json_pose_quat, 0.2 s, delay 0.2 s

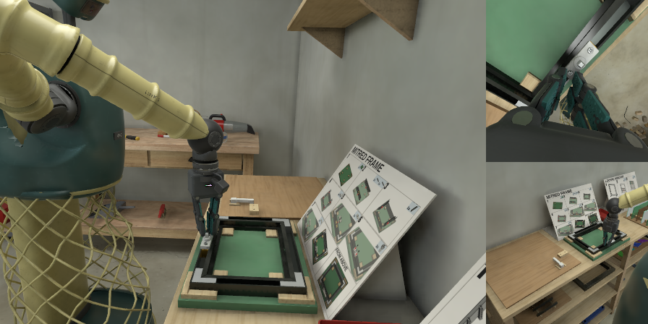R 625 -354 931, 1 0 -100, -87 -49 0, 14. Camera 814 -1078 1294, -13 96 -25, 99 14 3
{"arm": {"position": [0.625, -0.354, 0.931], "rotation": [0.000, 0.864, -0.504, 0.003], "gripper": 0.014}}

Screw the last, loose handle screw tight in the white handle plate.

{"arm": {"position": [0.618, -0.360, 0.929], "rotation": [0.000, 0.952, -0.307, 0.004], "gripper": 0.000}}
